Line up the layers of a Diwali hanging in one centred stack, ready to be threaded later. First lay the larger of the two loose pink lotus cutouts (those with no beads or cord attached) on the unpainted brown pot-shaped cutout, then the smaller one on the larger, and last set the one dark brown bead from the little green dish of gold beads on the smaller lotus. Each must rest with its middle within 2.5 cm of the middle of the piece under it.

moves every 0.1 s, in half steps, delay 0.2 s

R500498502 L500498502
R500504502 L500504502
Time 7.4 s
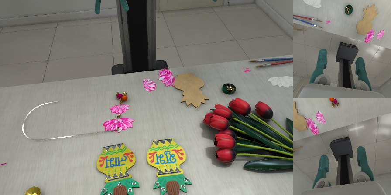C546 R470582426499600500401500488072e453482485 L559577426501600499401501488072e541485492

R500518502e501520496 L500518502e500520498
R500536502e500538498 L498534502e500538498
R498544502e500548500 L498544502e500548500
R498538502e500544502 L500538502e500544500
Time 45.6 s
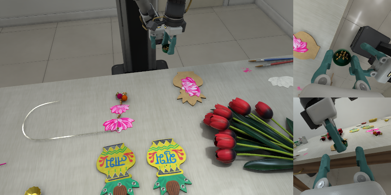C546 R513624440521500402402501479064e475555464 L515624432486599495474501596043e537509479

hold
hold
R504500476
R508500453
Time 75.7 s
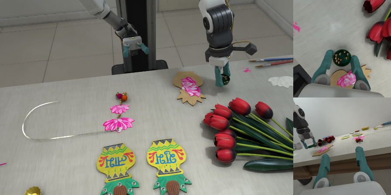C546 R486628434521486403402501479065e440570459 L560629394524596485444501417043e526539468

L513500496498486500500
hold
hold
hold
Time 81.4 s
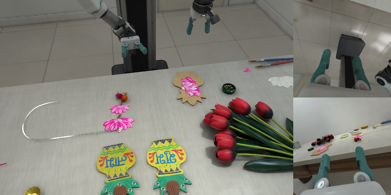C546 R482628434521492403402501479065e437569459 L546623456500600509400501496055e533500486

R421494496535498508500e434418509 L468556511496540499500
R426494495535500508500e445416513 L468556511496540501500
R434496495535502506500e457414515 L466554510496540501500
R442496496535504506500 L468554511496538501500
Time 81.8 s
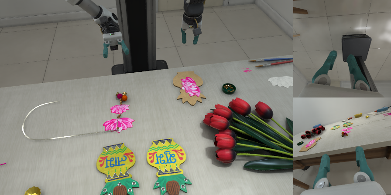C546 R465628433521518404402501478065e418555461 L539635457503600507403501524026e532508480

R448496497535504506500 L468552511496540501500
R453498500533504506500 L468552511496540501500
R453496500535506506500 L466552510498540502500
R451494500535506506500 L466552508498540502500
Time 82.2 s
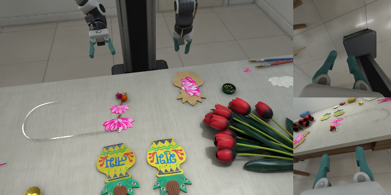C546 R454628432518542411402502481065e411538464 L532647459503600504413501550026e529516474

R452492498535504506500 L470552509498540502500
R452492498535504508500 L470552509498540502500
R451490500535506508500 L468552511497540504500
R457490501533506506500 L467552513497538504500
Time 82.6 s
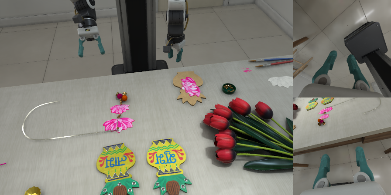C546 R443627432513563423401502485065e410522469 L525658460503600502431501573026e524526471

R474492499522504504500 L465552512498538502500
L465552512498540502500
L466550510498540502500
L466550510498540502500
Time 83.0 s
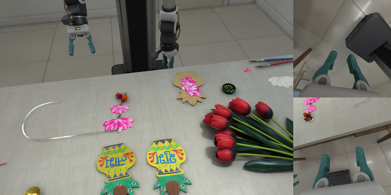C546 R436626432508577436401501488065e413511474 L518669462502600500454500589026e518537469

R502498502 L466550510498538502500
L470548511497536504500
L483530507498524502500
hold
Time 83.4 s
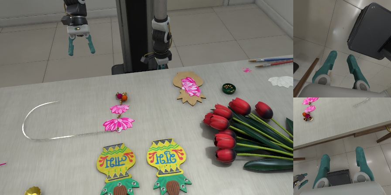C546 R436626432508577436401500488065e413510474 L511680464500600499481501598026e511548470

L500498502
hold
hold
R502500502 L502500500
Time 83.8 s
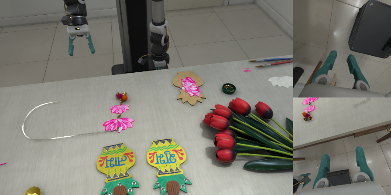C546 R436626432508577436401500488065e413510474 L509683465500600498488502599026e509552471

R502504502e495508503 L502504502e507506497
R502510502e495514503 L502512502e507514497
R502518502e499520504 L500518502e504520499
R500524500e500526500 L500524500e502526500
R500532500e500534500 L502532500e500534500
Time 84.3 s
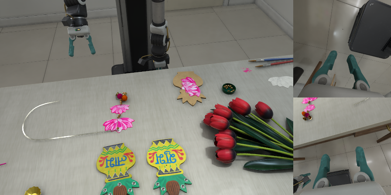C546 R436627432508577436401500488065e413512475 L509684465500600498488502599026e510553471

R500536502e500538500 L502538500e500540500
R502544502e500544498 L502544502e500546500
R502548502e499550496 L502548502e502550500
R502552502e497554493 L502554500e502556500
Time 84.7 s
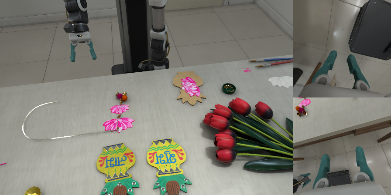C546 R436634432508577436401500488065e413519475 L509691465500600498488502599026e510560471

R502546502e498546498 L500546500e500548500
R502544502e500546500 L500544500e500546500
R502542502e502544500 L500544502e500546500
R502544502e500544500 L502544502e500546500
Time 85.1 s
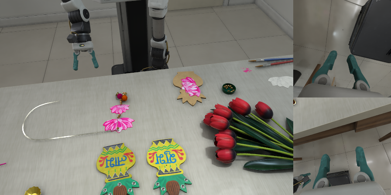C546 R436644432508577436401500488065e412529474 L509701465500600499488501599026e510571471

R502542500e500544500 L502542500e500544500
R502542500e500544500 L500544500e502546500
R500544502e500546498 L500546500e502548500
R500542502e500544500 L500542502e500544500
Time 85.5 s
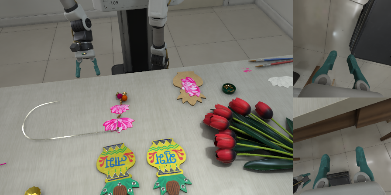C546 R436654432508577436401500488065e412538474 L509711465500600498488502599026e510580471

R502542502e500544500 L502542502e500544500
R502542502e502544500 L502542502e500544500
R502544500e500544500 L502544500e502546500
R502542500e500544500 L500542500e500544500
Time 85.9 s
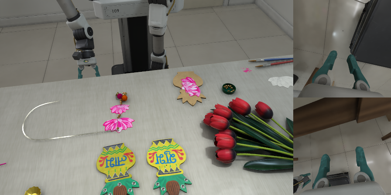C546 R436663432508577436401500488065e412548474 L509720465500600498488502599026e510589471

R502540502e500542500 L500540500e500542500
R500542502e500544500 L500544500e500546500
R500544502e500546500 L500546502e502548500
R502544500e500546500 L500546502e502546500
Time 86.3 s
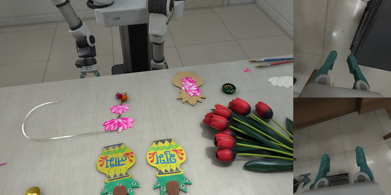C546 R436672432508577436401500488065e412557474 L509729465500600498488502599026e510598471

R502542502e500544500 L502542500e500544500
R502542502e500544500 L502542500e500544500
R500542502e500544500 L500542500e500544500
R500542500e500544500 L500544502e500546500
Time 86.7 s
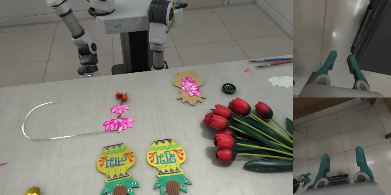C546 R436682432508577436401500488065e412566474 L509739465500600498488502599026e510608471

R500542500e500544498 L500544502e500546500
R502542500e500544498 L502542500e502544500
R502540502e502540500 L500538500e502540500
R502540502e502542502 L502540500e500542500
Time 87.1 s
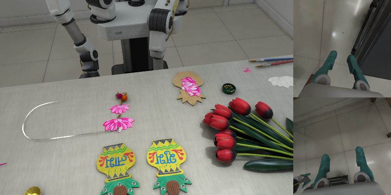C546 R436691432508577436401500488065e412575474 L509748465500600498488502599026e510617471

R502544502e500546500 L500546500e500548500
R502546500e500548500 L500546500e500548500
R500546500e500548500 L500546502e500548500
R500542500e500544502 L502544502e500546500
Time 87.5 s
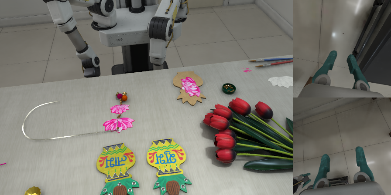C546 R436700432508577436401500488065e412584474 L509757465500600498488502599026e510626471

R500546502e500548500 L502548500e502550500
R502546502e500546500 L500546500e502548500
R502546502e500548498 L500546500e500548500
R500540500e500542500 L500542500e500544500
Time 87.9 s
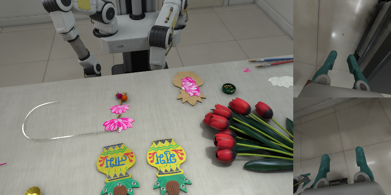C546 R436709432508577436401500488065e412594474 L509766465500600498488502599026e510636471

R500540500e500542500 L500542500e500544500
R500540500e502542502 L500540502e500542500
R502534502e503536507 L500534500e500536498
R502526502e503528507 L500526500e500528498
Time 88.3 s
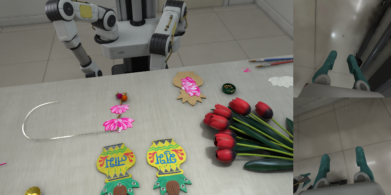C546 R436719432508577436401500488065e412603474 L509776465500600498488502599026e510645471

R500520502e502522502 L500520500e500522500
R500514500e500516498 L500514500e500516500
Le500512500
hold
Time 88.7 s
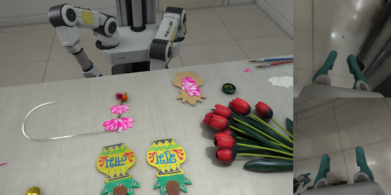C546 R436725432508577436401500488065e413609475 L509782465500600498488502599026e510651471

hold
hold
R500504500 L502506502
R500518500e500518500 L502518502e504520499
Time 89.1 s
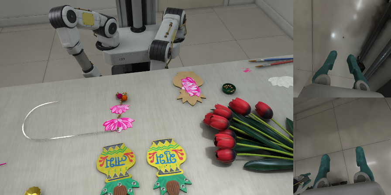C546 R436726432508577436401500488065e413610475 L509783465500600498488502599026e510652471

R500534500e500536502 L500534500e504536499
R502548502e500548500 L500548500e502550498
R500554502e497556493 L500556500e502558500
R500554500e497554493 L500554500e502556500
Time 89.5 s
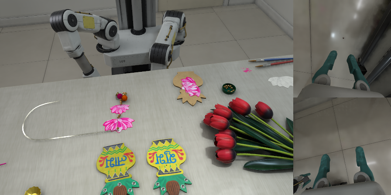C546 R436731432508577436401500488065e413614475 L509788465500600498488502599026e510656471

R502548500e498550498 L500548500e500550500
R502542500e500544500 L500542500e500544500
R500542502e500544500 L500544500e500546500
R500542502e500542500 L500542500e500544500
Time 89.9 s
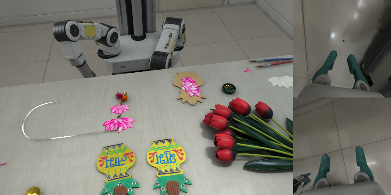C546 R436742432508577436401500488065e412625474 L509799465500600498488502599026e511667471

R502536502e501538504 L500536500e500538500
R502524500e503526509 L502524500e500526498
Re503512507 L500512500e500514500
L500502500e500504500
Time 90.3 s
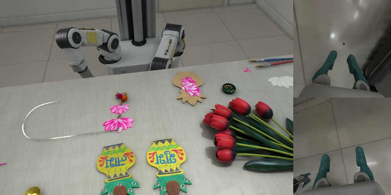C546 R436750432508577436401500488065e412634474 L509807465500600498488502599026e510675471

Le500504500
hold
hold
L497522504500500500490
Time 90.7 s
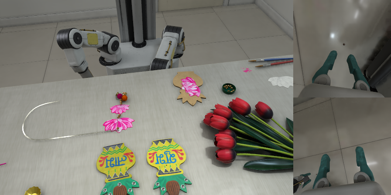C546 R436751432508577436401500488065e413635475 L509808465500600498488502599026e510677470

L495548507
L493560507
L493554505500500502500
L495540503
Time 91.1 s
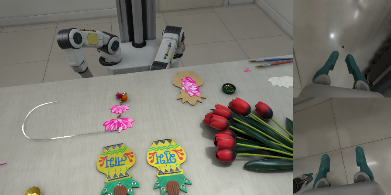C546 R436751432508577436401500488065e413635475 L508814465500600499488501599016e510682471

L497526504
L500518502
L500514500
L500508498
